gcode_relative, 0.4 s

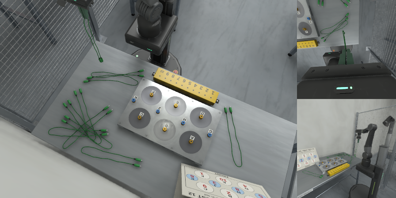R 376 -175 411, 0 1 -100, -1 -100 -1, 2. Base. Camera 909 418 1195, -34 -17 -93, -44 90 0

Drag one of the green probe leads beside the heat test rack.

G91 G1 X-24.5 Y-18.7 Z-52.0 A0.1 B0.1 C-17.8 S0.0
